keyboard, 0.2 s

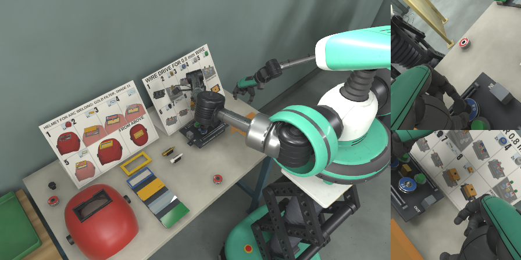R 220 879 1012, 0 100 0, -90 0 44, 32, tips 15 14 124, 15 79 125, 6 44 74, -10 40 66, -21 39 59. L 34 928 895, 1 100 0, -46 1 89, 11, tips 17 -29 124, 16 -65 125, 7 -45 63, -10 -43 56, -22 -42 51. Base. Camera 1032, 0 73 68, 100 0 0

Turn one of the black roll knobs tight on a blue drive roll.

L> a2 r2 s1 q2 x11 thumb 0 5 1 index -1 -5 2
